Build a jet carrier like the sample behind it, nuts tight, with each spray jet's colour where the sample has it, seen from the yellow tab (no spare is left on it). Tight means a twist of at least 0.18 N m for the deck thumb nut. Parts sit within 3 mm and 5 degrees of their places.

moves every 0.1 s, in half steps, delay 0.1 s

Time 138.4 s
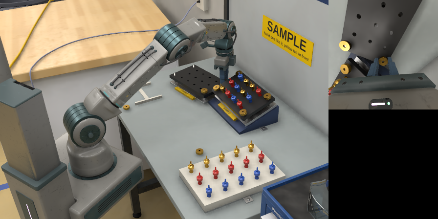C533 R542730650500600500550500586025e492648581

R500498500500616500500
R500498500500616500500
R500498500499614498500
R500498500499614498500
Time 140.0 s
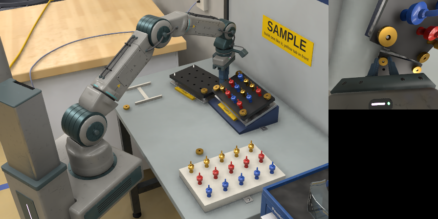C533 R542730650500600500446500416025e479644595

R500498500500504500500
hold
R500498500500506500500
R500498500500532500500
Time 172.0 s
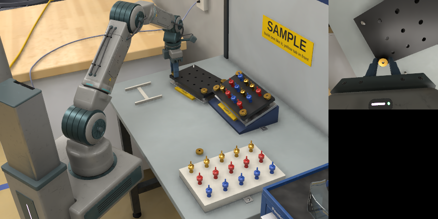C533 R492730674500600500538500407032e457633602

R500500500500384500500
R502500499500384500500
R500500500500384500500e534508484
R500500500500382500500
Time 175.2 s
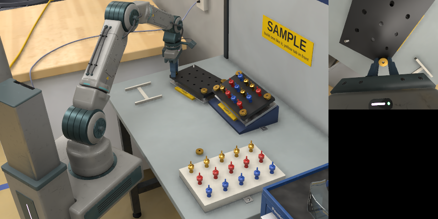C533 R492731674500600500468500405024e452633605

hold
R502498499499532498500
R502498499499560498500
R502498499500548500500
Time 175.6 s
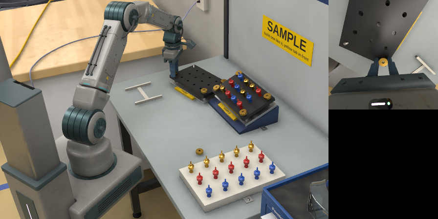C533 R492731674500600500464500407024e451633605

R502498499500520500500
hold
hold
R501498497498532501500
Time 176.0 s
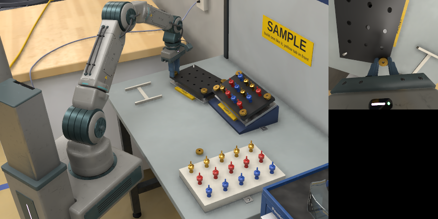C533 R492731674500600500439500421024e450633606

R501498497498560501500
R501498497497548499500
R501498497499520498500
hold
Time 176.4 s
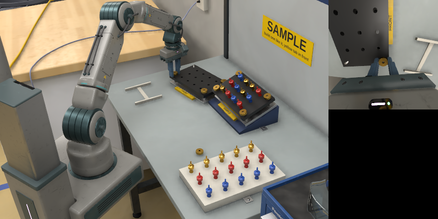C533 R492731674500600500420500440025e448633608

hold
R502498499500534500500
R502498499500562500500
R500498500500550500500
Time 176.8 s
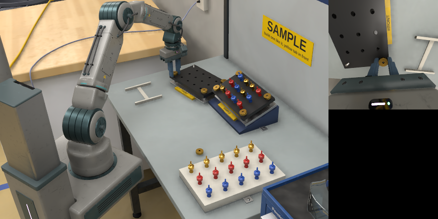C533 R492731674500600500414500448025e447633608

R500500500500520500500
hold
hold
R500500500500500500512
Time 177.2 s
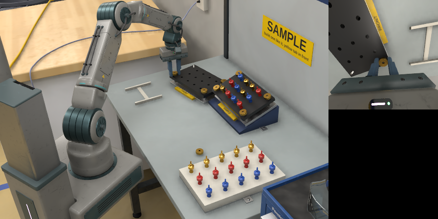C533 R492731674500600500405500468024e446634609

hold
hold
hold
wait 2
R501480497500496500500
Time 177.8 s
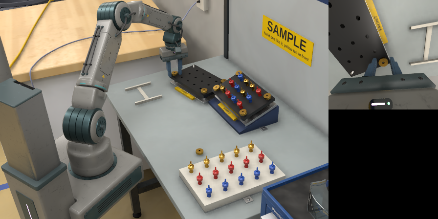C533 R492731674500600500405500468036e446634609

R502462488500490500506
R508458456500470500500
R513468419500450500500
R518478389500434500500
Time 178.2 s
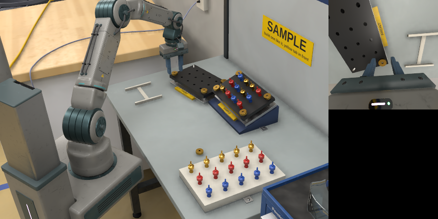C533 R493725670500600500409500459042e445629605

R519484376500426500500e518436411
R518492370500422500500
R520496369501422502500
R520500369498422501500
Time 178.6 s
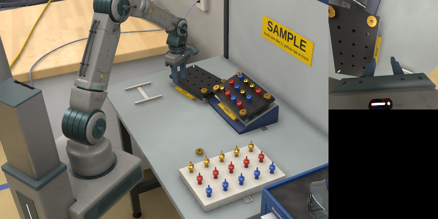C533 R497721642500600501446501416042e448616587

R520502369498422501500
R520506369500422500500
R520508369500422500500
R520508369500422500500
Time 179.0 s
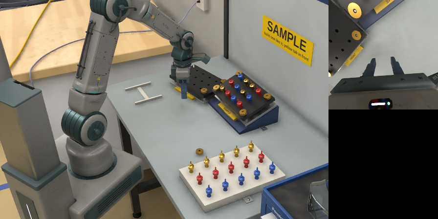C533 R501722618500600501492501400042e450609571

R518510370500422500500
R520512369500422500500
R519516371498422501500
R519520371498422501500
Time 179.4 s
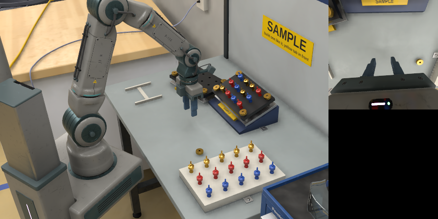C533 R506724588500600501553501415042e449605557

R519524371500422500500
R519530376499424498500
R518534389499430498500
R513536419498444501500
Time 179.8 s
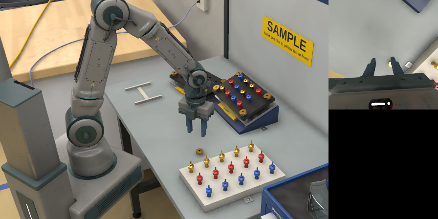C533 R510730561500600501589500455042e452605548

R506534452498462501500
R503522481499480498500
R500508496
hold
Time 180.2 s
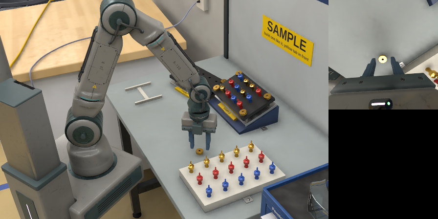C533 R511736553500600500597500477042e458607544

hold
R499510498
R497522499
R497526499
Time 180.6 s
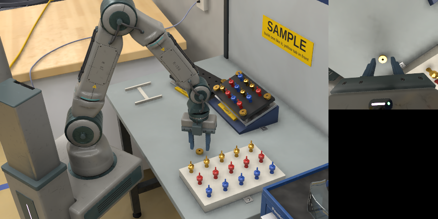C533 R511737552500600500597500477042e458607544

R498524501
R500514500
hold
hold
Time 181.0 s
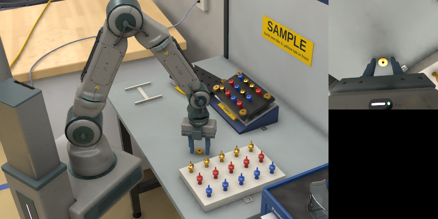C533 R511741552500600500597500477042e462609544

R500500500500500500460
R500500500500500500460
R500500500500500500468
hold
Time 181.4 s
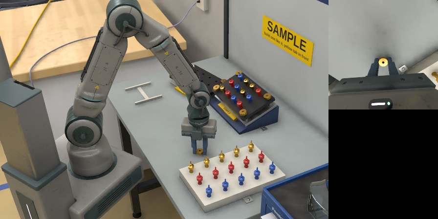C533 R511741552500600500597500477024e462609544

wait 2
R500478504500492500500
R499456513500484500500
R499440546500466500500
R503436581500450500500
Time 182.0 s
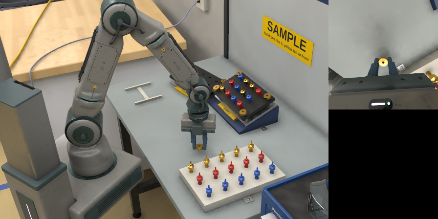C533 R510735554500600500599500484024e459607544

R503444609498438501500
R502454622500436500500
R502466628501434502500
R504470628501434502500
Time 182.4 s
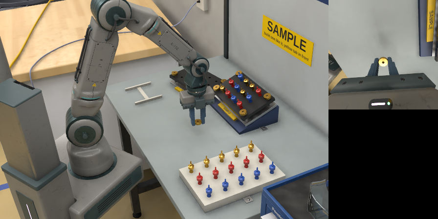C533 R511725574500600499597500523024e453605548

R503476630500434500500
R503480630502436499500
R502482633502436499500
R504484632502436499500
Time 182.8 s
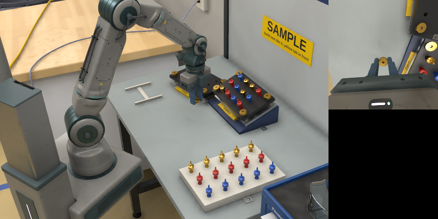C533 R511719604500600500572500569024e458608555

R504488632500434500500
R503490630500434500500
R504492632500436500500
R504494632502436499500
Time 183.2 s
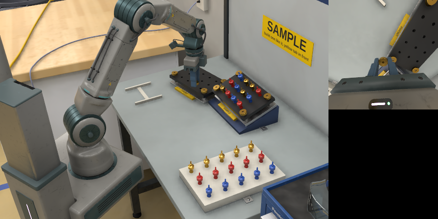C533 R512717632500600499532501595024e467615566

R502496633503434501500
R504498632503434501500
R504502632502436499500
R503506630502436499500
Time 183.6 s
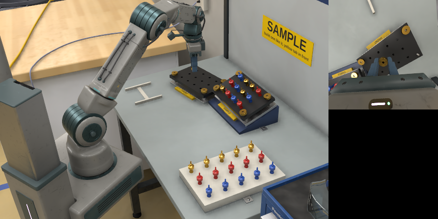C533 R512716660500600500485500599024e476629582

R502508627502438499500
R503512615502444499500
R502518585500456500500
R503522555500470500500
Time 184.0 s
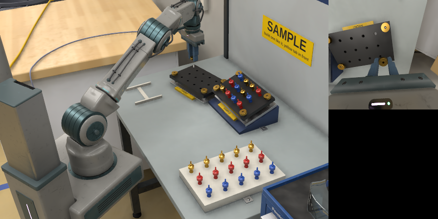C533 R512718685500600500446500584024e477650602

R502514527502484499500
hold
R500498500
hold
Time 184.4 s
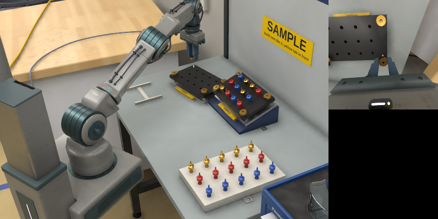C533 R513721690500600500437500578024e475661610

R500502500
R502508499
R503518497
R504528498
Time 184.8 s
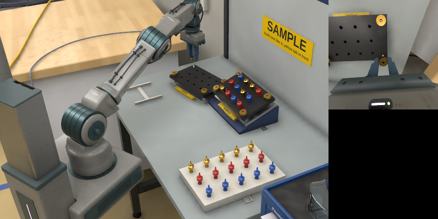C533 R513722690500600500437500578024e475661610

R502532499
R500530500
R499526498
R500514500
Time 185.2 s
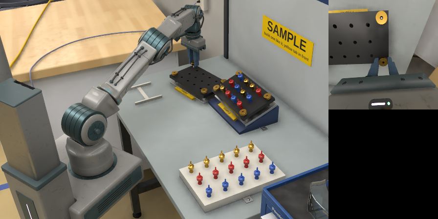C533 R513728690500600500437500578024e476662610

R500506500
hold
hold
R500502500500548500500
R500502500500598500500
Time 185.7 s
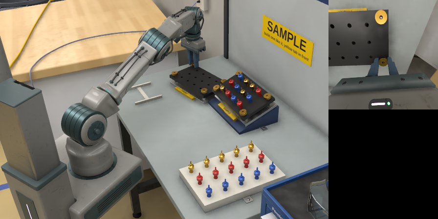C533 R513729690500600500437500578024e477663610

R500502500499620498500
R500502500497620499500
R500502500498622501500
R500502500500622500500
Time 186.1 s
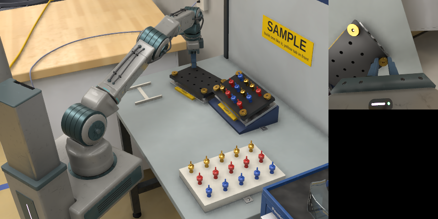C533 R513729690500600500498500600024e475662611

R500502500499622498500
R500502500498622501500
R500502500498622501500
R500502500500622500500e495500504
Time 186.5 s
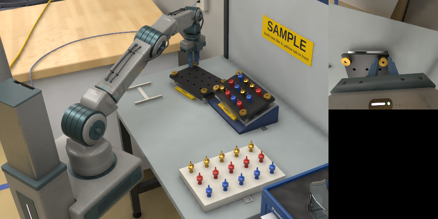C533 R513730690500600500582500557024e473661612

R500502500500622500500
R498500501498622501500
R498500501498622501500
R498500501500622500500
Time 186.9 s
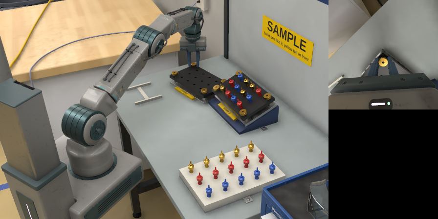C533 R513730690500600500596500473024e471661613

R498502501500622500500
R498502501500622500500
R498502501498622501500
R498502501498622501500
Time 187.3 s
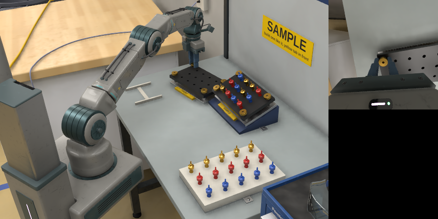C533 R513730690500600500540500409024e469660614

R498502501500622500500
R498502501499622498500
R498502501498622501500
R499502503500622500500
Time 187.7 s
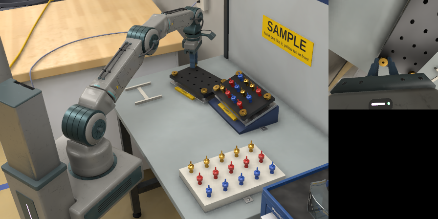C533 R513730690500600500455500411024e466660616

R497502503500622500500
R497502503500622500500
R497502503500622500500
R497502503500612500500
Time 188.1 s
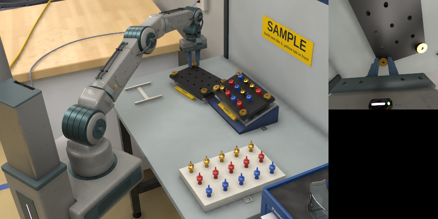C533 R513730689500600500403500477024e464660617

R497502503500572500500
R497502503500528500500
hold
R497502503500500500500
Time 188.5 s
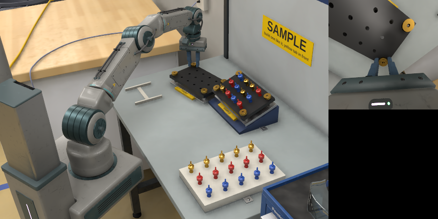C533 R513730689500600500405500531024e462660618

hold
hold
R500500500500500500500
hold
hold
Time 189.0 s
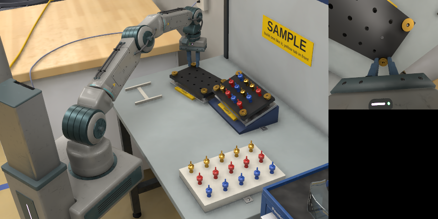C533 R513730689500600500405500532024e462660618

hold
R500500500500500500500
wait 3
R500500500500490500510
R498500501500448500508
R499500503500404500500
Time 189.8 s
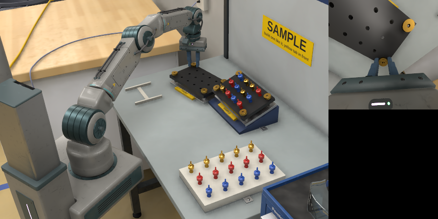C533 R513730689500600500403500526024e462660618

R499500503501382502500
R499500503501378502500
R498500501500378500500
R499500498500378500500
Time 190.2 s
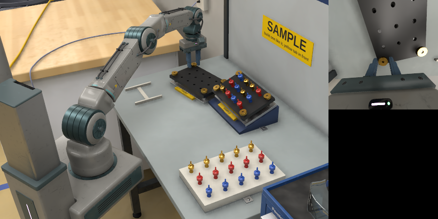C533 R513730690500600500410500456032e464661617

R502498499500378500500
R502500499501378502500
R500500500501378502500
R501500497500380500500
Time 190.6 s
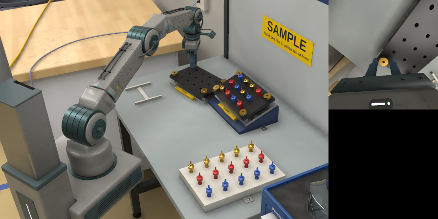C533 R513730690500600500487500401032e466661616

R500498500502378499500
R500498500500378500500
R502498499500378500500
R500500500500378500500
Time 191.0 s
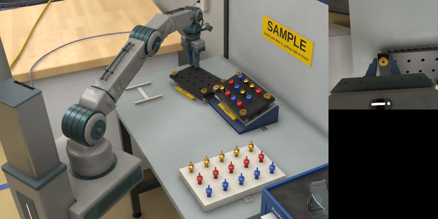C533 R513730690500600500568500427032e468660614

R499500498501378502500
R502500499501378502500
R502500499500378500500
R500500500500380500500
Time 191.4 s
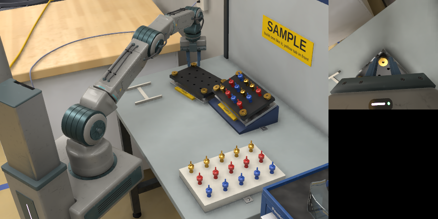C533 R513730690500600500600500506032e471661613

R499498498500380500500
R500500500500378500500
R500500500500378500500
R500500500501378502500
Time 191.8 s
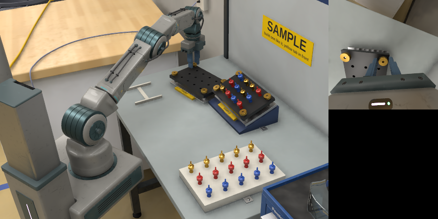C533 R513729690500600500560500580032e473661612

R500500500501378502500
R502498499502378499500
R502500499502378499500
R502498499500394500468
